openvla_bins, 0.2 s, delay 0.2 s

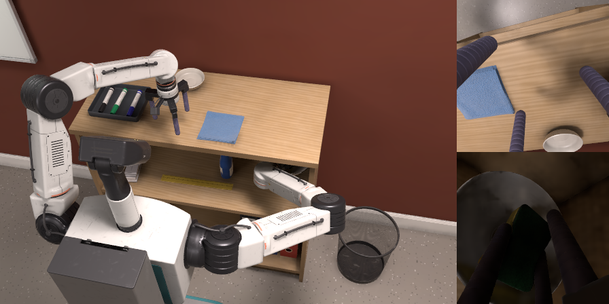R 245 22 2123, 44 -26 86, 18 -91 -37, 53. L -191 -114 1792, 5 66 75, -97 -14 19, 116. Camera 1731, -6 -65 -75

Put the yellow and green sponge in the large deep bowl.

130 130 135 126 127 129 115 128 128 128 128 128 128 255
